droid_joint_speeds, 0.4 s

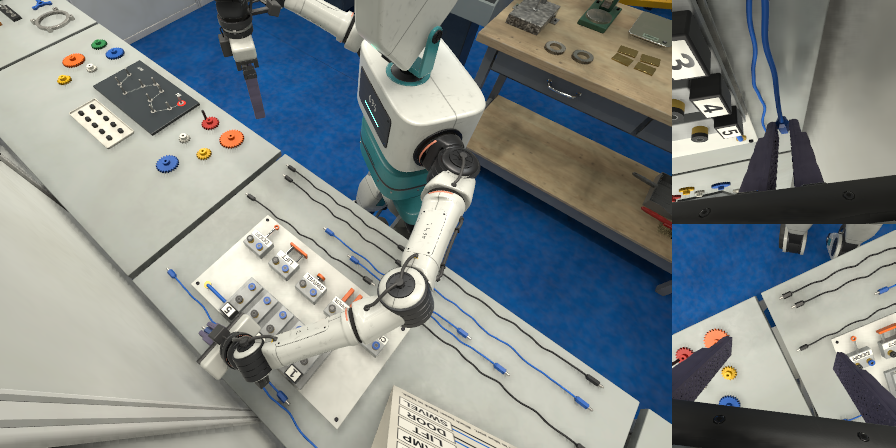R joints 115 30 -77 90 -66 115 -112, 419 -137 1176, 0 0 -100, 0 100 0, 128. L joints 96 51 -119 57 -29 45 -76, 672 346 920, 49 -51 -71, 78 61 10, 14. Torso joints 356. Base. Camera 430 606 1767, -15 -47 -87, -96 29 0

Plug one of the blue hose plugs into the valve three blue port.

[0.00, 0.00, 0.00, 0.00, 0.00, 0.00, 0.00, 0.00, 0.44, -0.02, -0.25, 0.34, -0.50, 0.07, 0.12, 1.00, 0.000, 0.000, 0.000, 0.000]
